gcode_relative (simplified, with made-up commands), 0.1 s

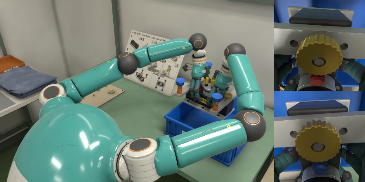R 576 -200 161, 0 20 -98, -100 2 0, 49, tips 0 -33 145, 12 34 147, -12 33 146. L 579 -130 164, -1 -19 -98, 100 -3 -1, 49, tips 0 32 145, 12 -35 147, -12 -35 146. Camera -286 -602 774, 60 61 -52, 69 -72 -4

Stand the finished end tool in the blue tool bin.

T1 G91 G1 X1.8 Y-4.3 Z-0.2 A-0.2 B0.1 C0.2 S34.7
T2 G91 G1 X1.1 Y-4.0 Z-0.2 A0.0 B0.1 C0.0 S34.4
